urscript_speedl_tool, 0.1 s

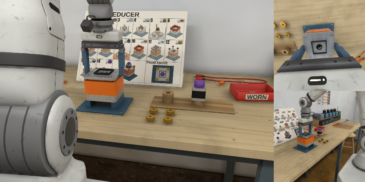R -102 221 763, 0 100 0, -97 0 22, 98. Base. Camera 334, 0 35 94, 100 1 0

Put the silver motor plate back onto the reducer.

speedl(in_tool([0.000, 0.000, 0.008, 0.00, 0.00, 0.00]), a=5)
rq_move(40)
set_base([0.000, 0.000, 0.00])
